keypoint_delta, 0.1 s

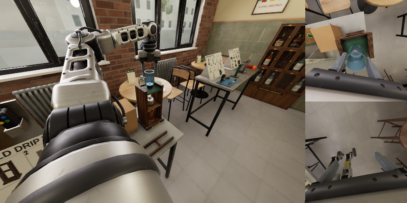R 397 263 -208, 0 100 0, 50 0 -87, 110. L -18 209 573, 0 100 0, 97 0 24, 57. Base. Head 60 35. Camera 589, 0 58 81, 100 0 0

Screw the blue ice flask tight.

L499500500514500507486500493 B500500500 E500500
